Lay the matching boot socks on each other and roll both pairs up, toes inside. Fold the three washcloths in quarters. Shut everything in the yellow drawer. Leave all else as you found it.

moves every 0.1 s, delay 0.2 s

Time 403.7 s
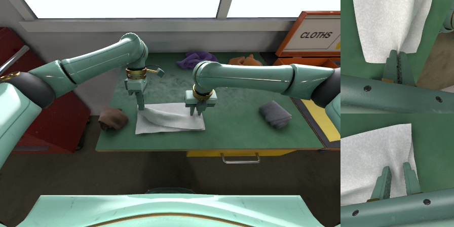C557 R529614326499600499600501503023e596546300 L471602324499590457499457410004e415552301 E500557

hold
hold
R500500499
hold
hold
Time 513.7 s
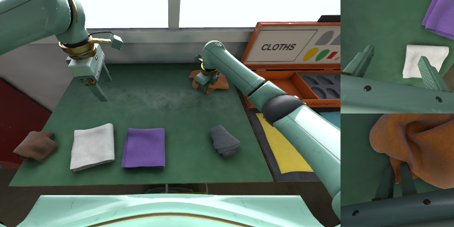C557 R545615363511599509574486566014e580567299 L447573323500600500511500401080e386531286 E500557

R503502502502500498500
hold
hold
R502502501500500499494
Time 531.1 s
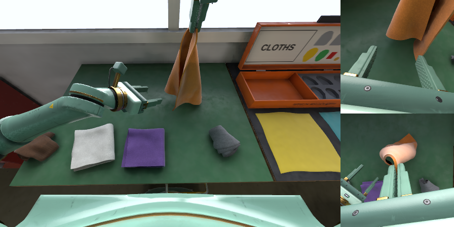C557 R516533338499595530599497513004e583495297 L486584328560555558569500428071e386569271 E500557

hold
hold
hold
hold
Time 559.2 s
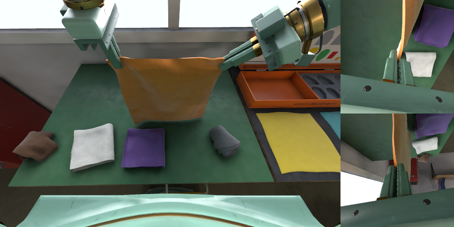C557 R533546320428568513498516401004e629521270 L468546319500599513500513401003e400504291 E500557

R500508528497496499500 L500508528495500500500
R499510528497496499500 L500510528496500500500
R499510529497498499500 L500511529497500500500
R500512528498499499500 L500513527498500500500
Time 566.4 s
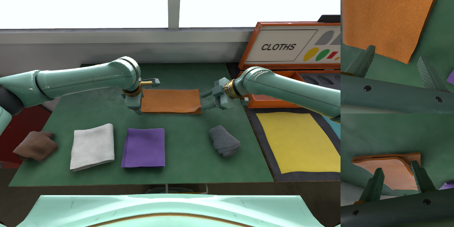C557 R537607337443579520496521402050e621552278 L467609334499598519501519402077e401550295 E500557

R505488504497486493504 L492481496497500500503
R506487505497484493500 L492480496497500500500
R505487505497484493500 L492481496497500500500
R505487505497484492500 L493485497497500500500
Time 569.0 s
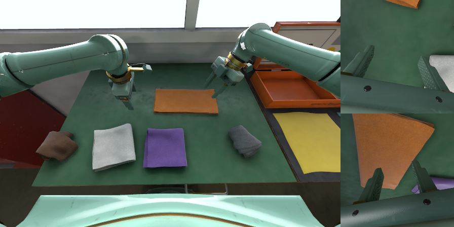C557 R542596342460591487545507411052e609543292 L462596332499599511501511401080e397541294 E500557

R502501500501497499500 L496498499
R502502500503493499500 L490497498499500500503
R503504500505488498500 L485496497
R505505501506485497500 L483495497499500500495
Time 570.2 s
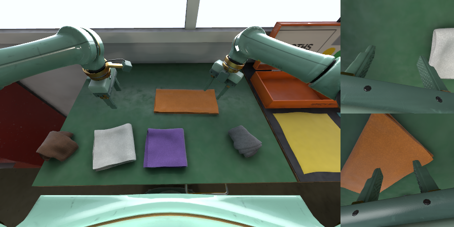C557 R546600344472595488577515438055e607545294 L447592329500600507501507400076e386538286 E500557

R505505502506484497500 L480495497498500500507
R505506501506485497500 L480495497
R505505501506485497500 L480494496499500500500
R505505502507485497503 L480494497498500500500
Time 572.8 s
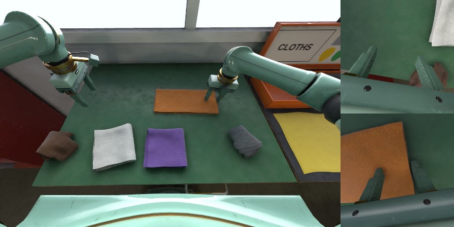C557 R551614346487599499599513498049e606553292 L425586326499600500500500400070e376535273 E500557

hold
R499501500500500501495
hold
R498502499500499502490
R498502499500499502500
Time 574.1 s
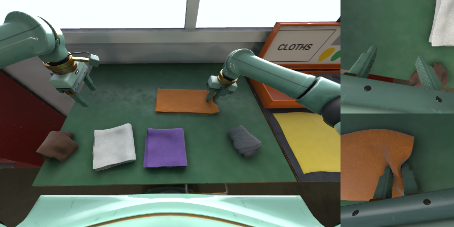C557 R548615346479598500598521499018e607555291 L425586326499600500500500400070e376535273 E500557

R498502499
R498502499500500501500
hold
hold
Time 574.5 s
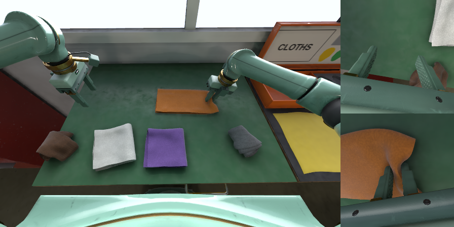C557 R547615346476597500597524499016e607556290 L425586326499600500500500400070e376535273 E500557

R499502499500500500492
R499502499500500500492
R500502499500500500494
R500503499499500500494
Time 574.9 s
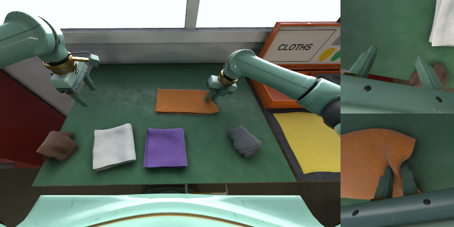C557 R547615346475597500597525499011e607556290 L425586326499600500500500400070e376535273 E500557

R501503500499500500495
R501503500500500500495
R501503499
hold
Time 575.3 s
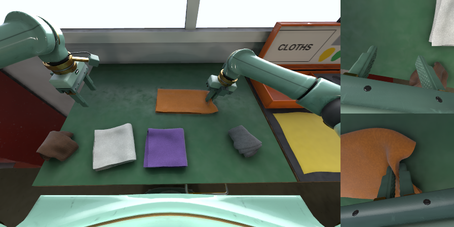C557 R547615346474597499597526499009e607556290 L425586326499600500500500400070e376535273 E500557

hold
R499496500500500498500
R497490500499500496500
R495483500499500495500
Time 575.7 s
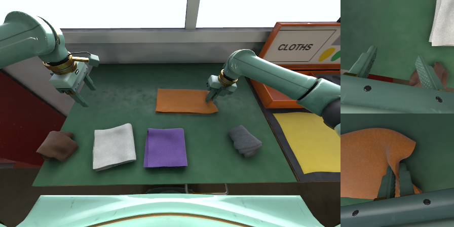C557 R547614346474597500597526499009e607556290 L425586326499600500500500400070e376535273 E500557

R493477499500500494500
R490475499500500494500
R487478499499500494500
R484479500499500493500
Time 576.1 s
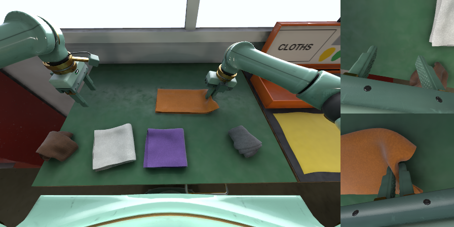C557 R545608346481598500598519499008e605552293 L425586326499600500500500400070e376535273 E500557

R482480500500500493500
R481482500501500493500
R480484500501500492500
R479487500502500491500
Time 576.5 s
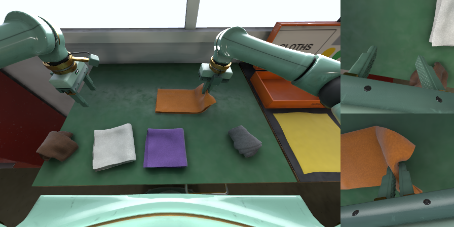C557 R539599346490599499599510498008e599545298 L425586326499600500500500400070e376535273 E500557

R478490501503500489500
R476491500504501488500
R476491500505501488500
R476492500505500489500
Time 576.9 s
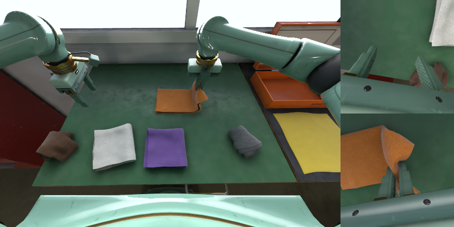C557 R530594346503600502600497499008e588539304 L425586326499600500500500400070e376535273 E500557

R476495501505500489500
R475499500505501489500
R476502499506501490500
R478506499506501491500
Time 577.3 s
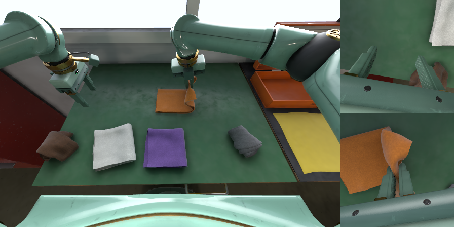C557 R520591346520598508598481497008e573533308 L425586326499600500500500400070e376535273 E500557

R478508500506501491500
R478510500505502492500
R478512499504501493500
R479515499504501494500
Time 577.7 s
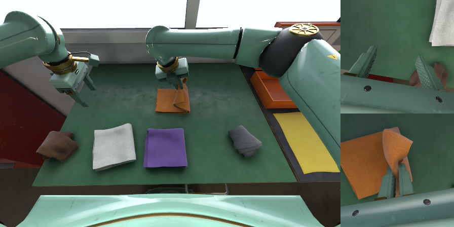C557 R510594346533593516594467493008e557531309 L425586326499600500500500400070e376535273 E500557

R482517500503501495500
R486514500502501497500
R490509499502500498500
R495504499
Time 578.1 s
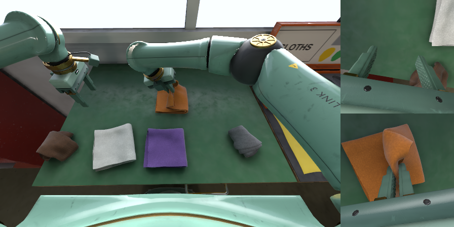C557 R501600346542589519591459489008e543535307 L425586326499600500500500400070e376535273 E500557

hold
hold
hold
hold
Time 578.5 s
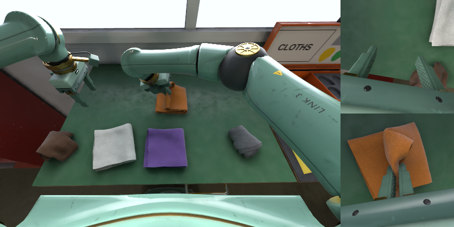C557 R499602346544588521590458489008e539537305 L425586326499600500500500400070e376535273 E500557

R499504500
R497509500499500499500
R495513500498500499500
R494514500498500500500
R495513499
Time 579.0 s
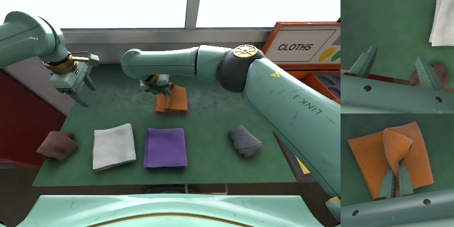C557 R498604346544588520590457489008e537539305 L425586326499600500500500400070e376535273 E500557

R496509499499500500500
R498505499
hold
hold
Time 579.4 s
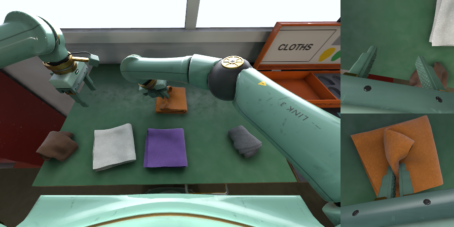C557 R496610346544588518590457490008e533543303 L425586326499600500500500400070e376535273 E500557

hold
R498499500500500505515
R495498500500499510528
R494497500501498513500
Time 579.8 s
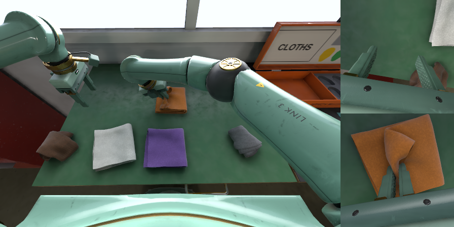C557 R496610346544588517590458490008e533544303 L425586326499600500500500400070e376535273 E500557

R494497499501497513516
R494498499500498511500
R495498499500498508516
R496498499500498508500
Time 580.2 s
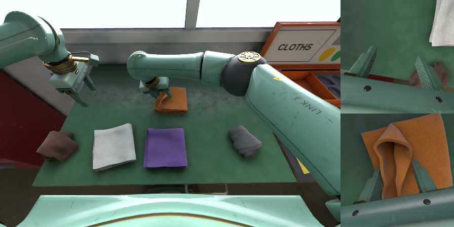C557 R493609346527594519596474493052e542542306 L425586326499600500500500400070e376535273 E500557

R496498499500498508516
R496498500500499508500
R495497500500499508500
R498491500500499506500
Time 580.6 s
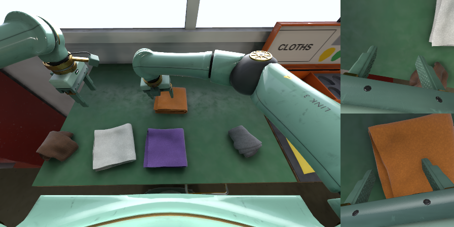C557 R491608346515597520599485495084e548543307 L425586326499600500500500400070e376535273 E500557

R499484500499499504500
R500475500498499503500
R499471499498499504500
R500474499
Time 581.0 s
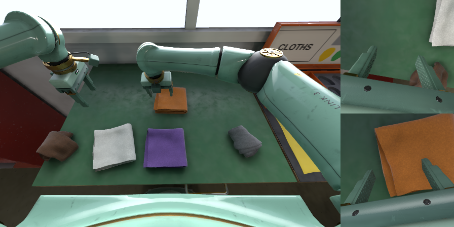C557 R490604346507598519600493496084e552542308 L425586326499600500500500400070e376535273 E500557

R501482499499500502500
R500491500
R500497500499500501500
hold
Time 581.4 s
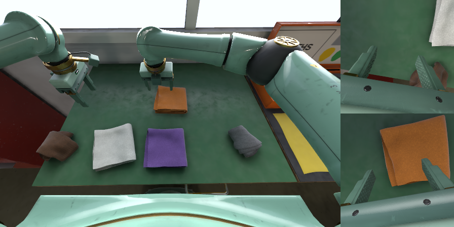C557 R490594346503598517600497497084e555536309 L425586326499600500500500400070e376535273 E500557

hold
hold
R507498499500496499496 L507500500
R515497498500492499490 L515502501501500500503
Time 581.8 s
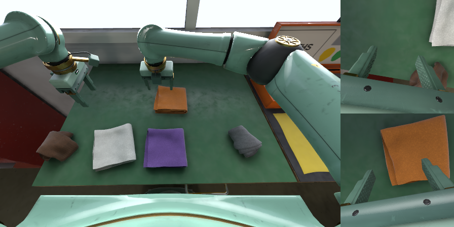C557 R490594346502599517600498497084e555536309 L425586326499600500500500400070e376535273 E500557

R524495497501489499500 L523503502
R529494496501487498493 L528503502502500500494
R532493495501485498500 L530503502502500499500
R533493494500485497493e535503496 L530503502502501499500
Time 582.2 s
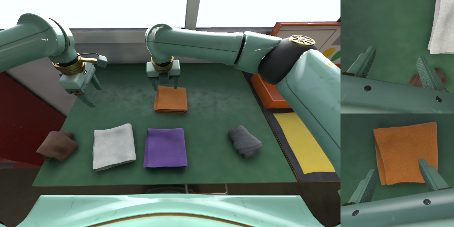C557 R497593345502598518599497509067e562536309 L432587327499600501500501400072e378535276 E500557

R534493495500485497500 L530503502503501500500
R533493495500485498493 L530503502503500500497
R533493495500485498500 L530504503502500500507
R531493495501485497496 L529505503502500499500
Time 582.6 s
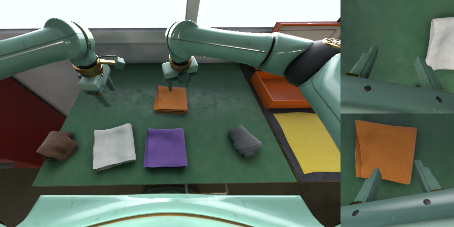C557 R511590344501598519595493531053e576537308 L444589328499600505500505400064e384536284 E500557

R530495494501485496500 L529505502503501499500
R528496493501485496500 L529505501
R527498492502485496500 L530506501502500500500
R526501492502486496495 L529507503503500500503
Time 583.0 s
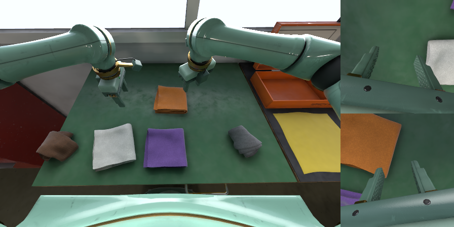C557 R524588341500598521585489551049e590537304 L457591329500600508499508400064e392538291 E500557

R525502492502486496500 L528508503503500500500
R524502492502486495500 L528508502503500500495
R525501492502486495500 L529509501503500499500
R525501492502486496496 L528510502503501499500
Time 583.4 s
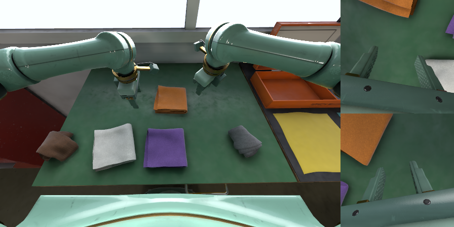C557 R535588338501597524572483568044e601538299 L469595331499599511499511401067e401539297 E500557

R525502493503485496500 L527510502503501500505
R525502494503485495500 L527510503
R525501493502486495500 L527510503502500500500
R524500493502486496495 L527510502503500499500
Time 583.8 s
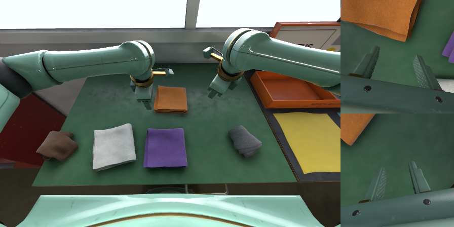C557 R545589335501596528554475580040e610540292 L481599332499599515499515401062e410542301 E500557

R524500492502486496500 L527510501503500499500
R524501492502486496500 L526510501503500500500
R519501494502489496500 L521509501
R513501496502492497500 L514506500502500500500
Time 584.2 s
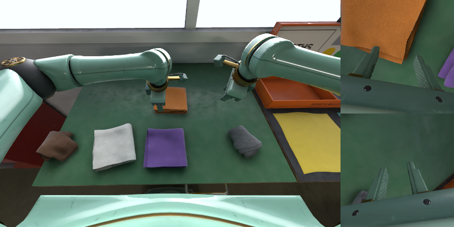C557 R556589333501595532535470589035e619541284 L492604333500598518499518402062e421545305 E500557

R505499498 L506502500
R502499499 L502500500
hold
R500500499
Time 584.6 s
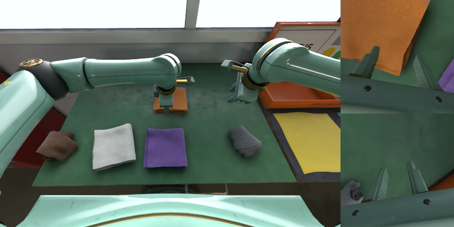C557 R560589331501594534525467591035e624542278 L497606333499598520499520402062e427547306 E500557

hold
L500502500
L500506501500501500505
L500509500499501500500
L500511500
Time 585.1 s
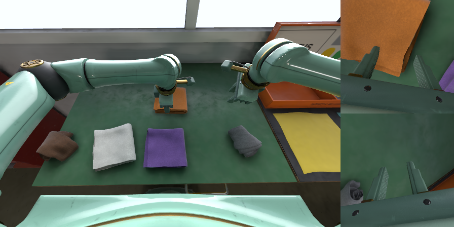C557 R560590331501594534525467591035e624542278 L497607334500598520499520402064e427547306 E500557

L500513500
L500513500499501499500
L500510500
L499506501500500500503
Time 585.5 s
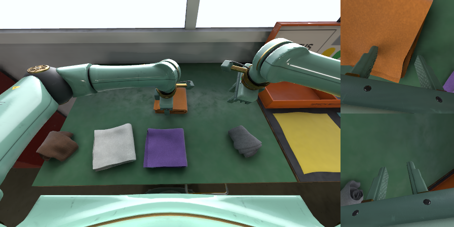C557 R560590331501594534525467591035e624542278 L497612334500598519498519402067e428550305 E500557

L499503500500500500500
L500501500500500500496
hold
hold
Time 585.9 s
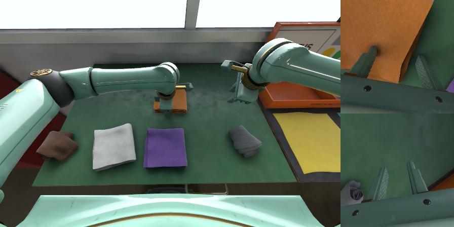C557 R560590331501594534525467591035e624542278 L497614334501598518497518402070e428552305 E500557

hold
hold
L499501499500500500495
L499501500501500500500
L499501501502500500490
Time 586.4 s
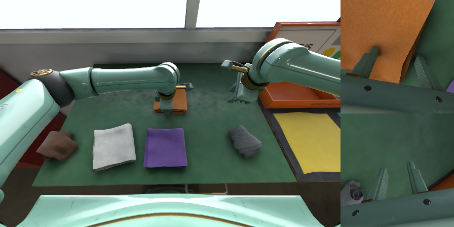C557 R560590331501594534525467591035e624542278 L497614334500598519497519402061e428552304 E500557

L499501503503500500500
L500502503503500500492
L499502504504499500500
L499501503505500500493
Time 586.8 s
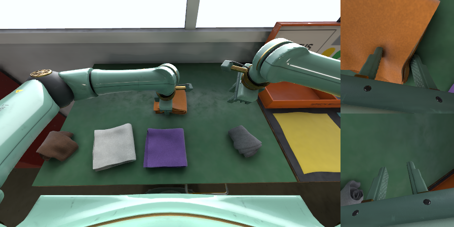C557 R560590331501594534525467591035e624542278 L497614335501598522497522403044e427553304 E500557

L499502504505500500500
L500502504504500500495
L499502505505500500500
L499501504505500500494
